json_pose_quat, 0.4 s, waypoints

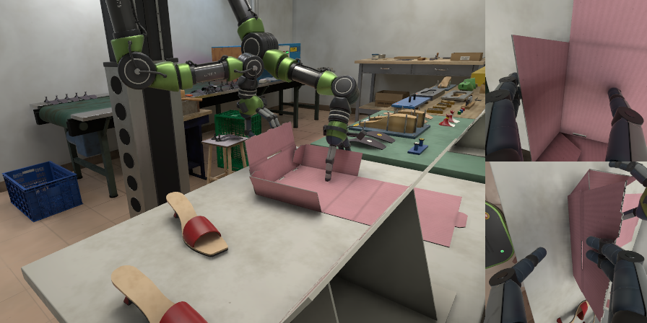R 359 83 912, 53 -1 -85, 85 0 53, 60, tips 0 -39 145, 12 38 147, -12 38 147. L 577 159 829, 0 17 -99, 0 -99 -17, 126, tips 0 75 146, 12 -74 147, -12 -74 147. Base. Camera 924 -817 1213, -56 76 -34, 81 58 -4
{"right": {"position": [0.359, 0.083, 0.912], "rotation": [0.196, 0.681, 0.678, 0.193], "gripper": 0.060, "thumb": [0.000, -0.039, 0.145], "index": [0.012, 0.038, 0.147], "middle": [-0.012, 0.038, 0.147]}, "left": {"position": [0.577, 0.159, 0.829], "rotation": [0.084, -0.996, 0.001, 0.000], "gripper": 0.126, "thumb": [0.000, 0.075, 0.146], "index": [0.012, -0.074, 0.147], "middle": [-0.012, -0.074, 0.147]}, "base": [0.000, 0.000, 0.000]}

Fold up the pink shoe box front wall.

{"right": {"position": [0.360, 0.084, 0.911], "gripper": 0.061, "thumb": [0.000, -0.039, 0.146], "index": [0.012, 0.039, 0.147]}, "left": {"position": [0.577, 0.160, 0.823], "rotation": [0.088, -0.996, 0.001, 0.001], "thumb": [0.000, 0.074, 0.146], "middle": [-0.012, -0.073, 0.147]}}
